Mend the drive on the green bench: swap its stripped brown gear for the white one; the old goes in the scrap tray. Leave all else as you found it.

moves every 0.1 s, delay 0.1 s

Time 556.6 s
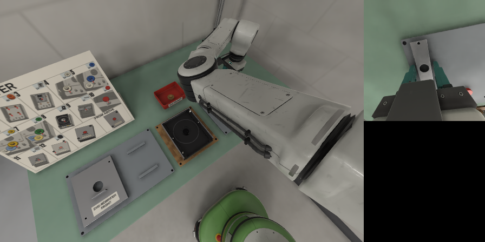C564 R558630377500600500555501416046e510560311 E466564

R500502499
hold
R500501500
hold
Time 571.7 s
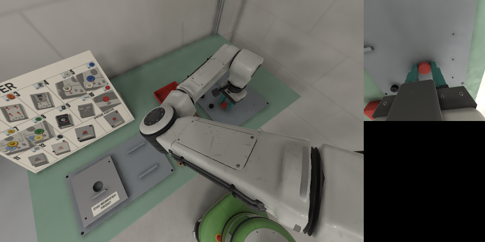C564 R550630335500600500555501416032e487571281 E466564

hold
R500500500
R500500500500500500494
hold
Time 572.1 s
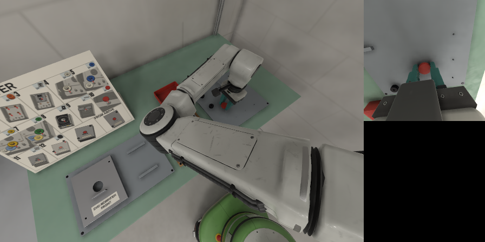C564 R550630335500600500555500416030e487571281 E466564

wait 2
R500496500
R500491500
R500484500
R500479500e496489506
R499473499e494486506
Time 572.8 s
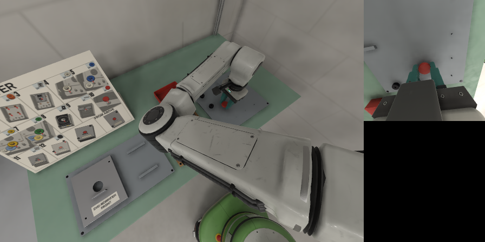C564 R550627335500600500555501416030e487570282 E466564

R496471496
R484477488
R471487481
R464494475
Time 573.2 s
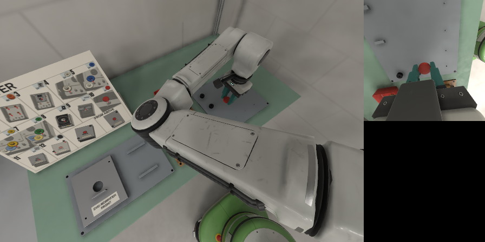C564 R547616333500600501555501416030e483564281 E466564

R464497472
R465498471
R464499471e482490455
R463498472
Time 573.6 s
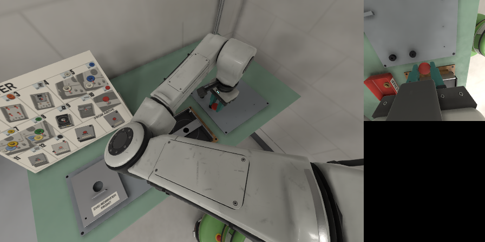C564 R532614322500600501555501416030e474563264 E466564

R462498472
R464498474
R466498476
R470498479
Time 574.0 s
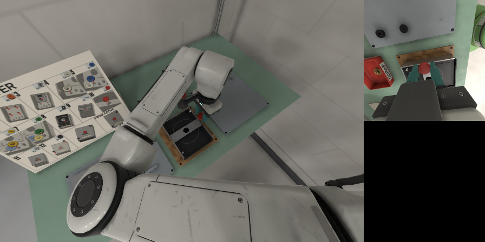C564 R517614311500600501555501416030e469558244 E466564

R473500481
R478504485
R484508488
R491512493
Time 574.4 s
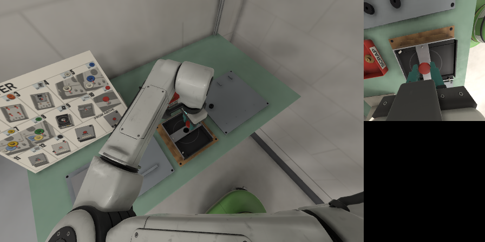C564 R505614303500600500555500416030e468555230 E466564

R496513497
R499511499
R500508500
hold
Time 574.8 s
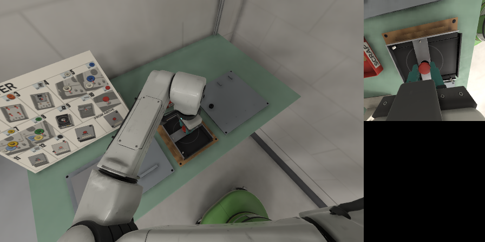C564 R503619301500600500555500416030e469557226 E466564

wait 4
R501500500
hold
R501501499
hold
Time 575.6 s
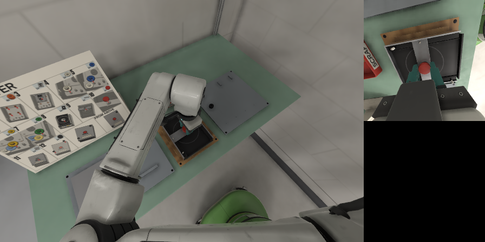C564 R503620301500600500555501416030e469557226 E466564

hold
R500501500
hold
hold
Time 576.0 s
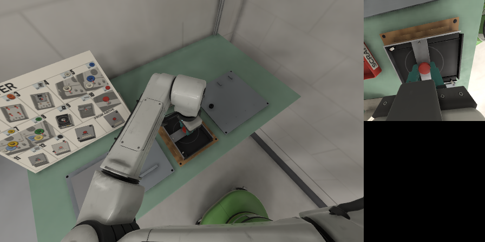C564 R503621301500600500555500416030e469558226 E466564

R500500500
R500501500
hold
hold
R500500500
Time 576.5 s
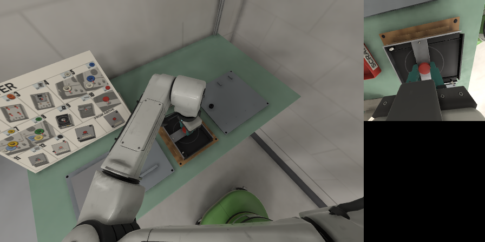C564 R503621301500600500555501416030e469558226 E466564

R500501500
hold
R500501500
hold
R500501500
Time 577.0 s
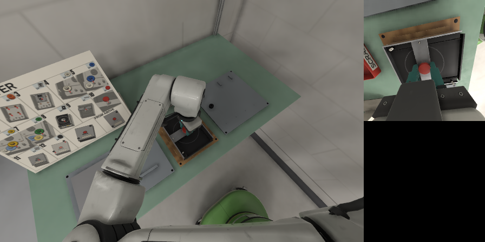C564 R503622301500600500555501416030e469558226 E466564

hold
R500501500
R500501500
R500501499
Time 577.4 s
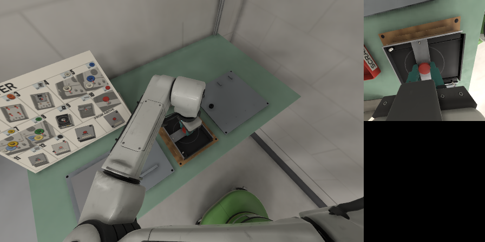C564 R503622301500600500555501416030e469558226 E466564

R501501499
R501502499
hold
R500501500
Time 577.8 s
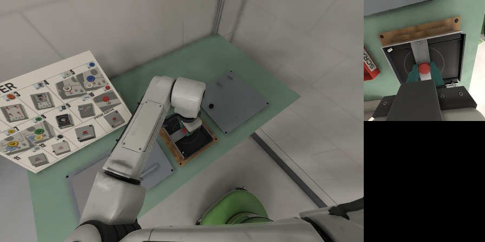C564 R503623301500600500555501416030e470559226 E466564

R500502500
R500503500
R500500500
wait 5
R500500500500500500514
R500500500500500500512
R500499499
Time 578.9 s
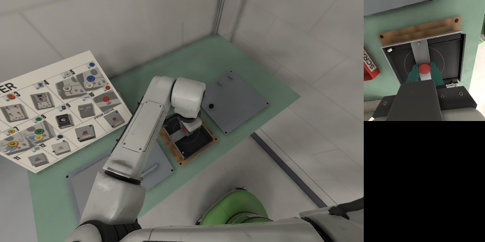C564 R503623301500600500555501416030e470559226 E466564

hold
hold
R500500500
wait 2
R500495500
R500490500
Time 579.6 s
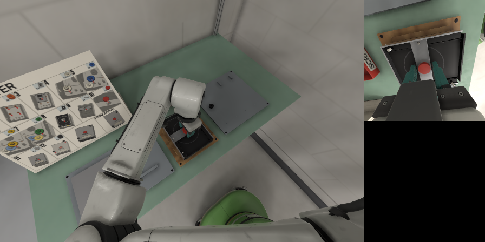C564 R503623301500600500555501416042e470559225 E466564

R499483500
R497480498500500500494
R489482492
R479487484500500500494
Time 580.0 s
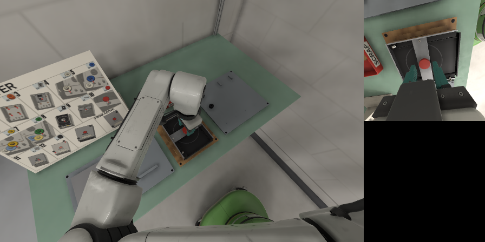C564 R502617300499600500555501416042e468556225 E466564

R470494476
R465498471500500500494
R463500470500500500494
R463501471
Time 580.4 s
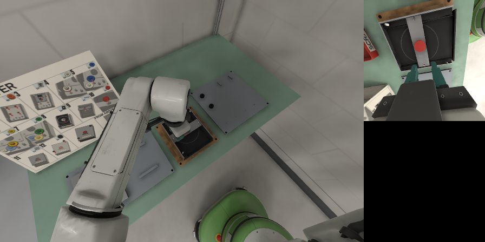C564 R491613292499600501555501416036e469550212 E466564

R463501471500500500494
R463501472500500500494
R462501472500500500494
R461502471500500500494
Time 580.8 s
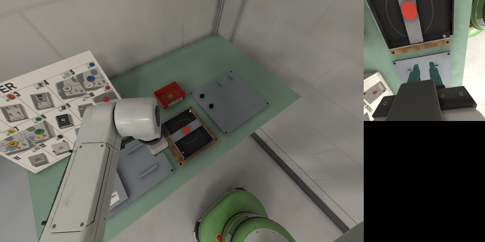C564 R475614280500600501555501416027e474546198 E466564

R461502471500500501494e509489479
R462501471500500501495
R462500471
R462499470
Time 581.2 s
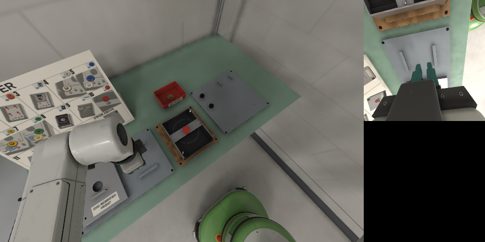C564 R459614268499600501555501416016e478542189 E466564

R463500471
R463501471
R464501473e502495496
R465500474e501495498
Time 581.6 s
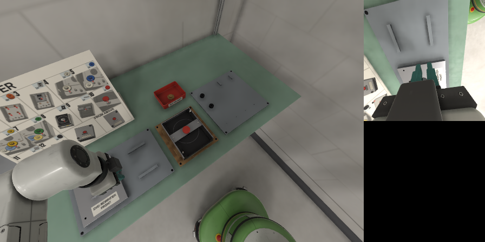C564 R443615256500600501555501416016e481541184 E466564

R469500476e500496499
R474501480
R480506484
R485511489
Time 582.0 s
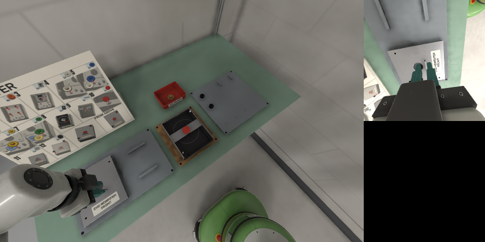C564 R430615246500600501555501416016e481540183 E466564

R492515493
R497514497
R500511499
R500508500
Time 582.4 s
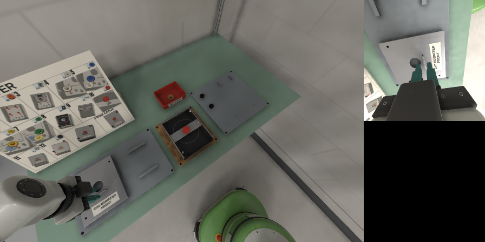C564 R426621243499600501555501416016e481543184 E466564

hold
hold
hold
R500500500500500500503
R500502500
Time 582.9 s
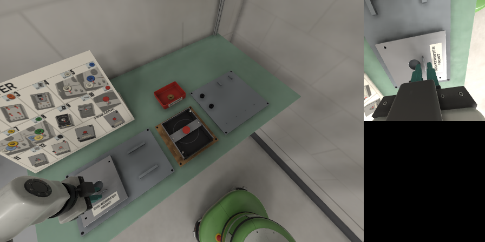C564 R426623243499600501555501416016e481544185 E466564

R501504501
R501505501
R501505501500500500503
R501505500500500500495
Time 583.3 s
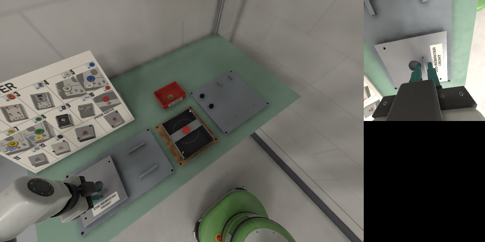C564 R426624243499600501555501416019e481545185 E466564

R501504500
R500504500
R500504501500500500505
hold
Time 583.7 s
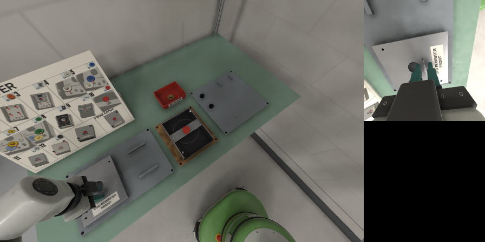C564 R426626243499600501555501416014e482546185 E466564

R500501500
R500501499
hold
R501501500
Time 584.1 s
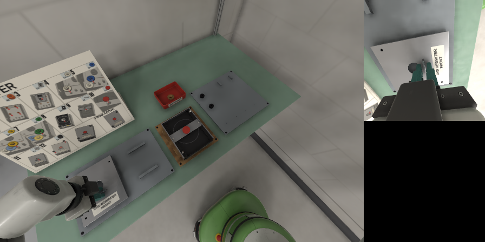C564 R426627243499600501555501416014e482547186 E466564

hold
R500501501
hold
R500501500
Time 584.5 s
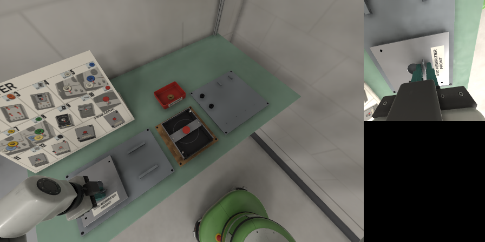C564 R426628243499600501555501416014e482547186 E466564

hold
hold
hold
R500499500500500500486
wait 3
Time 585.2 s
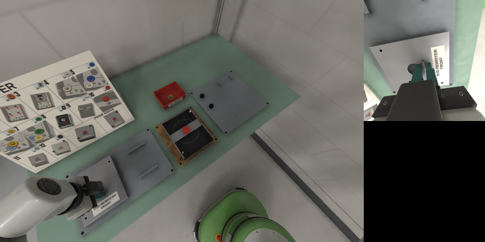C564 R426628243499600501555501416014e482547186 E466564

hold
hold
hold
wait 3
R501495500
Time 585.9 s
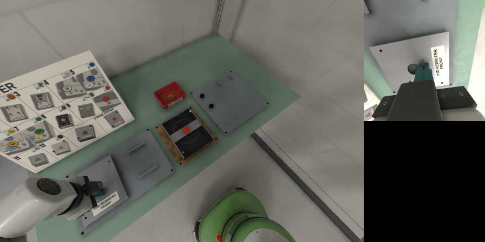C564 R426628243499600501555501416003e482547186 E466564

R501490500
R500482500e498487497
R500476500
R502469500
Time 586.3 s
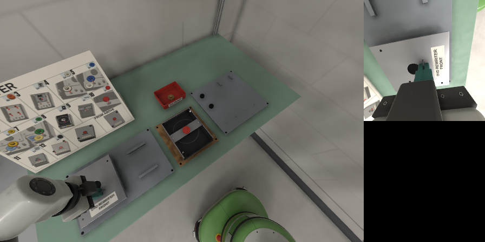C564 R426623243499600501555501416003e481545185 E466564

R506466501
R516473509
R527485519
R535494525e500497499
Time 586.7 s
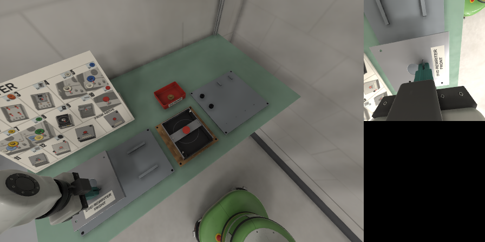C564 R431612246499600501555501416003e482538182 E466564

R537496524e499498500
R537498524e499500502
R537499524e498503504
R537499525e496503507
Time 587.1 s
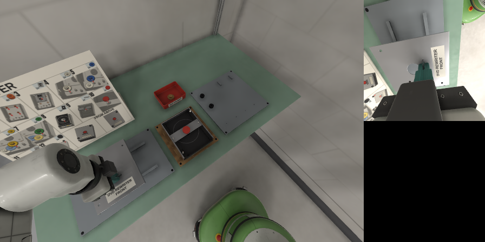C564 R446610256499600500555501416003e482538182 E466564

R537500525e494505509
R537499525e493505511
R537500525e492507513
R537500525e491507515
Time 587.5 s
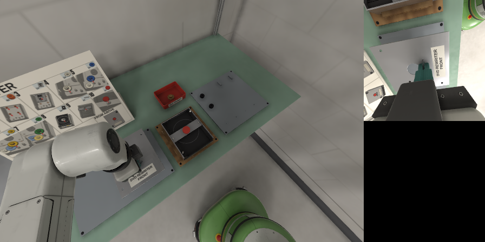C564 R462610266499600500555501416003e480539186 E466564

R538500524e491508518
R538499523e490508519
R537498522e490508521
R536499522e489509525
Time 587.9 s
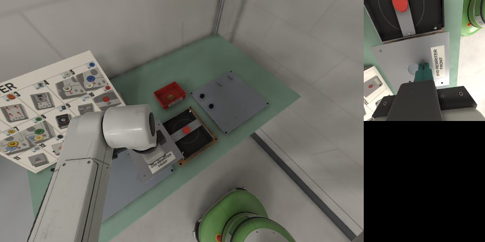C564 R477611276499600500555501416003e476542193 E466564

R536499524
R536500525
R536499524
R534499523
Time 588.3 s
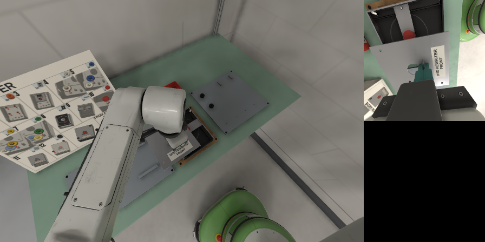C564 R492610285499600501555501416003e471546204 E466564

R530499521
R526501517
R521504513
R513509507
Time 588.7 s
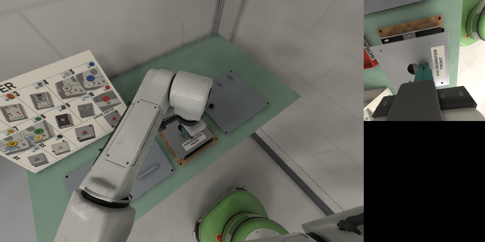C564 R504610293499600500555501416003e468551218 E466564

R505513503
R501512500
R500508500
R500504500
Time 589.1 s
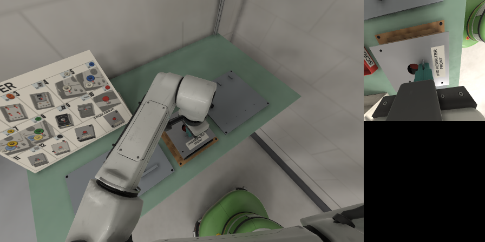C564 R507615295499600500555501416003e469555221 E466564

hold
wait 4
R500499500500499500500
hold
R501500501
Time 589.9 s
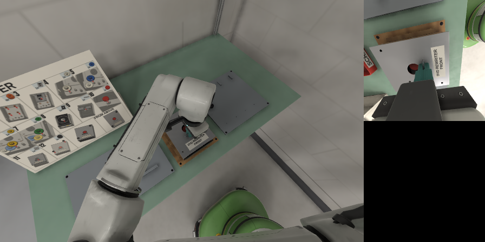C564 R507616295499600500555501417003e469555221 E466564

hold
hold
R500500500
hold
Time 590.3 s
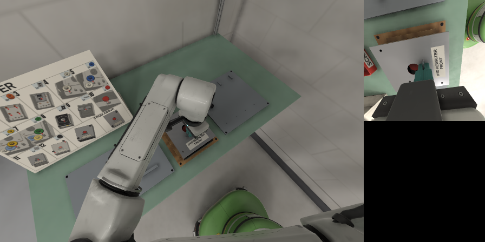C564 R507616295500600500556501417003e469556222 E466564

R500500500
R500500500
R501501500
hold
hold
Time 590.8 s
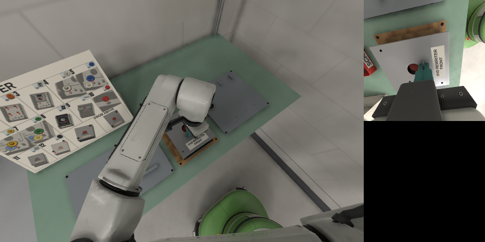C564 R507617295500600500556501417003e469556222 E466564

R500500500
hold
R500501500
hold
hold
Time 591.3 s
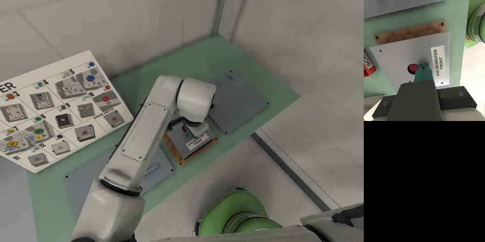C564 R507617295499600500556501417003e469556222 E466564

R500500500
hold
R500501500
hold
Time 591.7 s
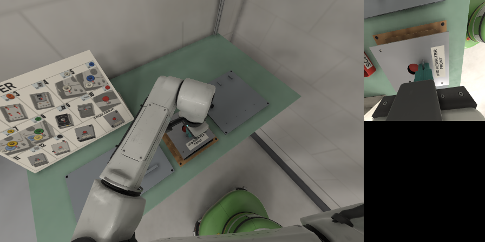C564 R507618295499600500556501417003e469556222 E466564

R501500500
R501500500
hold
R500500500
R500500500
R500501500
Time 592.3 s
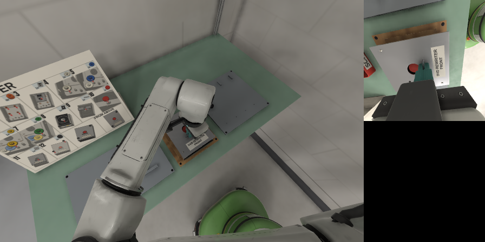C564 R507619295499600500556501417003e469557222 E466564

R500501500
R500501501
hold
R501501500
